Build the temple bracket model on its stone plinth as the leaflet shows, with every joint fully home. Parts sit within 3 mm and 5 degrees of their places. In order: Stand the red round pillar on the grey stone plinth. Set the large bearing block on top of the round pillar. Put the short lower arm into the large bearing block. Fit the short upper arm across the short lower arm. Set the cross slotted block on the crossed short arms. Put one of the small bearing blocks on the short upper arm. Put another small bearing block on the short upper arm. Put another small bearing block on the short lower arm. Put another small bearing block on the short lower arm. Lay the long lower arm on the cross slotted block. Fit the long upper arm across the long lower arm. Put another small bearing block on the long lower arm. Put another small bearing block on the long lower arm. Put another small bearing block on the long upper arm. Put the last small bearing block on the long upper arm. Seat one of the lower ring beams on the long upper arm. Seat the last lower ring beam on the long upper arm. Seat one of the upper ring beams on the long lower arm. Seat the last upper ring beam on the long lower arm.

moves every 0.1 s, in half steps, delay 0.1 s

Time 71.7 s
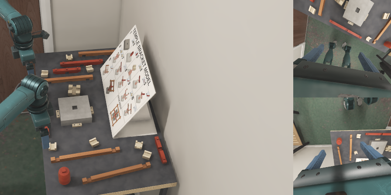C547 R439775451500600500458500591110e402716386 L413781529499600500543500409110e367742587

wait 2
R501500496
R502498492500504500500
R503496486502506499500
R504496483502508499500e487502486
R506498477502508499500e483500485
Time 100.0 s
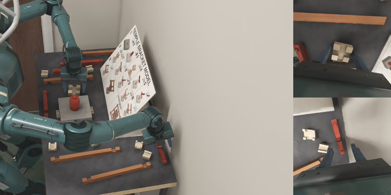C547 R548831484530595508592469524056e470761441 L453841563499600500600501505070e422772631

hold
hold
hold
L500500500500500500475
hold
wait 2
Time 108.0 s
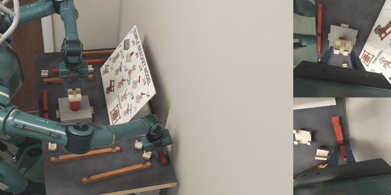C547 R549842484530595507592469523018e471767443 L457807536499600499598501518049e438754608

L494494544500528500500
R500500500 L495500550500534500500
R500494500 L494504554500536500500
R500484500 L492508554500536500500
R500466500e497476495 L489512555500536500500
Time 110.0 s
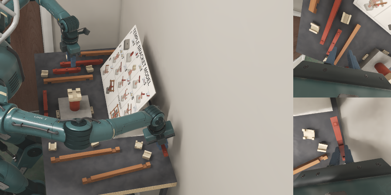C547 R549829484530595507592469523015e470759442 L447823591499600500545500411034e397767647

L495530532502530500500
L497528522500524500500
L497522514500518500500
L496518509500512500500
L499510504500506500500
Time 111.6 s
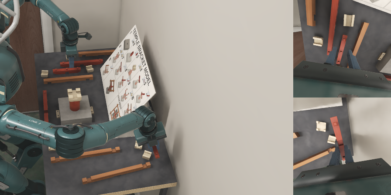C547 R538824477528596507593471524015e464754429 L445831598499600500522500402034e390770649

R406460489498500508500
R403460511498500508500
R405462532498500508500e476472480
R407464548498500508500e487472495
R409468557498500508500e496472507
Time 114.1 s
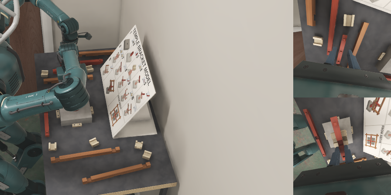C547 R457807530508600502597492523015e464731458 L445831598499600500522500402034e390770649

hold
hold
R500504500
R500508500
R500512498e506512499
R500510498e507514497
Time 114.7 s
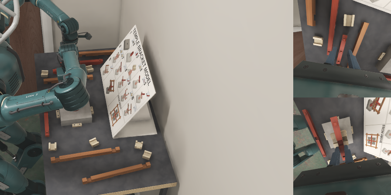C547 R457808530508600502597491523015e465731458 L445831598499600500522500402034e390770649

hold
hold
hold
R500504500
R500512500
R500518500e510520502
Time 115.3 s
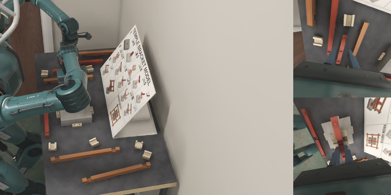C547 R457810530508600502597491523015e466733458 L445831598499600500522500402034e390770649

R500516500e510522500
R500508500e504510501
hold
hold
hold
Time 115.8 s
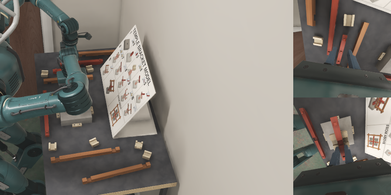C547 R457812530508600502597491523015e467736458 L445831598499600500522500402034e390770649

R500502500500500500514 L500514500
R500502500500500500509 L502528500
L500538500
R500498500 L500536500
R500486502 L500530500e502500500
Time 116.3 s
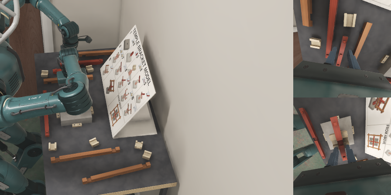C547 R457812530508600502597491523024e467736458 L445837598499600500522500402034e391771648

R500472502 L500522502e505502497
R500466500 L502512500e502504498
R498470498 L500508500e502502498
R500478500 Le500500500
R500486500
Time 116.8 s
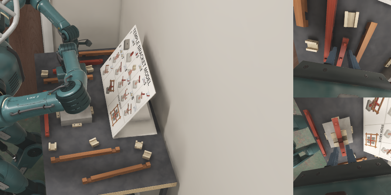C547 R457806530508600502597491523024e466733457 L446841598499600500522501402034e391772648

L500500500
hold
hold
R500498498500504500524 L500500500500500500475
R501494494500510500500
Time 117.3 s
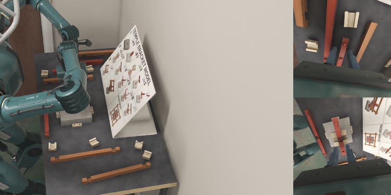C547 R457804530508600502597491522025e465732456 L446841598499600500522500402034e391772648

R501492486500518500500
R503492478500524500500
R504492472498530502500
R506494466498534502500
R508498463498538502500 L500490500
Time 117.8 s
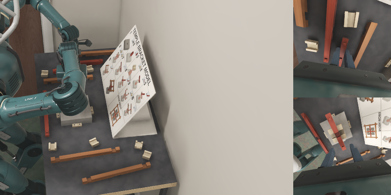C547 R458802525508600500600492503048e464731453 L446841598499600500522500402015e391772648

R511500461500540502500 L500480500
R512500464500540502500 L500462498
R514502464498540502500 L498450498
R515504462498540500500 L500452498
R515504462500540500500e488496471 L500466500
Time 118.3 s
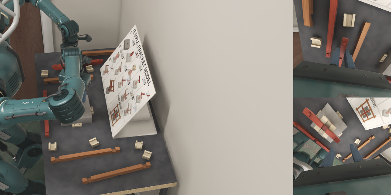C547 R461802515506600496594493467048e462730445 L445833598499600500522500402015e391770649

R516504465500538502500e488494473 L500478500
R517502469500538502500e491500475 L500486500
R519504471500538502500e493504478
R521506470500540502500
R523506470500540502500
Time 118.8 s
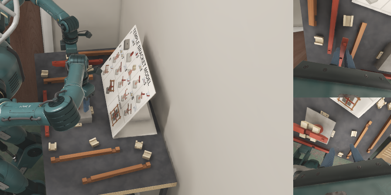C547 R466804507503600494577494437048e460730438 L445829597499600500522500402015e390769649

R525506471498540502500
R525508473498538500500
R527510473500538500500
R527510473502540502500
R527512473500540502500
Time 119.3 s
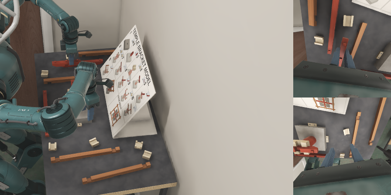C547 R472806500500600494550495414048e458732432 L446829598499600500522500402015e390769649

R526510477500540502500
R527510482500538500500
R530512484500538500500e499502496
R532514485500540500500e500502498
R532512485502540500500e500504498
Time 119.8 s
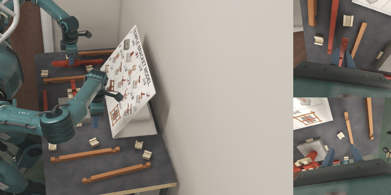C547 R480809494496600495517495402048e458734429 L446828597499600500522500402015e390769649

R532514485502538502500
R532516487502538502500
R531516489500540500500
R531514489500540500500
R534512487500538500500
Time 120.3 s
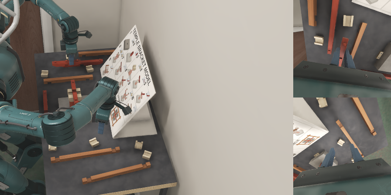C547 R489813491493600498478496403048e459737428 L446829598499600500522500402015e390769649

R535514490502538500500
R534516493502540500500e509524498
R534516495502540500500e511528498
R534516495502540500500e509518504
R536514496500540500500
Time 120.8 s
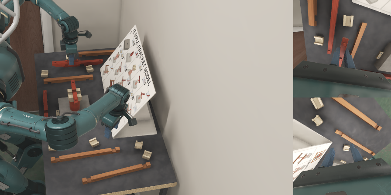C547 R497816489492600501448497415048e460741428 L446829597499600500522500402015e390769649

R535514498500538498500
R535514500502538498500
R535514500502540500500
R536516502502540500500
R538516505502538498500
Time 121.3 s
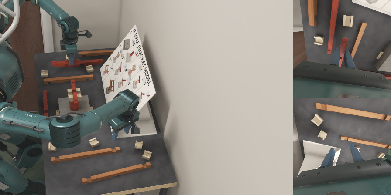C547 R507820489493600505421498438048e463743431 L446829597499600500522500402015e390769649

R536518506500538498500
R536518506500540498500
R533518508502540500500
R533516508502540500500
R535516510502538498500e512520517
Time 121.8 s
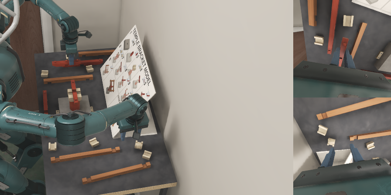C547 R516824490496600508405499470048e466746436 L446829598499600500522500402015e390769649

R534518512500538498500e512526517
R530520511500538498500
R528520513500536498500
R524518512502530498500
R518516510502524498500 L500498500
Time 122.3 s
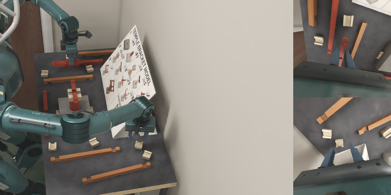C547 R524829493500600510400500503048e469751441 L445829598499600500522500402015e390769649

R513512507500518498500
R507508504500514500500
R504506501500508500500
R500504498500504500500
R500502500
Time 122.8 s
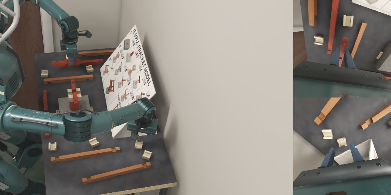C547 R526832494502599510401500516048e470753444 L446828598499600500522500402015e390768649

R500500500
hold
hold
L501488496
L503476488500502500500
L506462475
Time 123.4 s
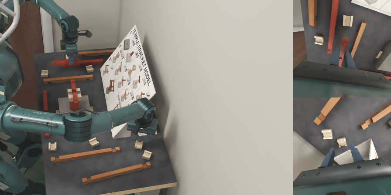C547 R526832494502599510401500516048e470753444 L446827597499600500522500402015e390768649

L509454459
L517448442
L521448427
L524446415500502500500e581472459
L522446411e583466449
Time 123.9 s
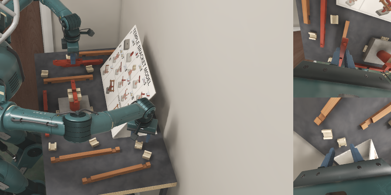C547 R526832494502599510401500516048e470753444 L449815583499600500521501402015e402765644

L521452408e581466443
L521458406
L522462404
L524466403500502500500
L526470403
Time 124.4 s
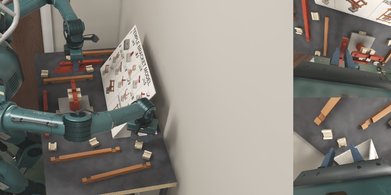C547 R526832494502599510401500516048e470753444 L455803559499600501520501402015e423757629

L525474407
L521484419
L515496434
L511510453498502500500
L506520473
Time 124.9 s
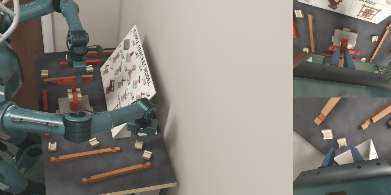C547 R526832494502599510401500516048e470753444 L461799538499600501519501402015e437753610

L503522488
L501518496
L500512500500496500500
L500508500500492500500
hold
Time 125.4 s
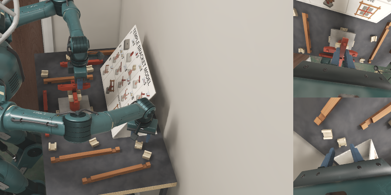C547 R526832494502599510401500516048e470753444 L462803536499600501520501402015e439755607

hold
hold
L500502500500498500500
L500506502500496500500e497492503
L500506502500498500500e497492503
hold
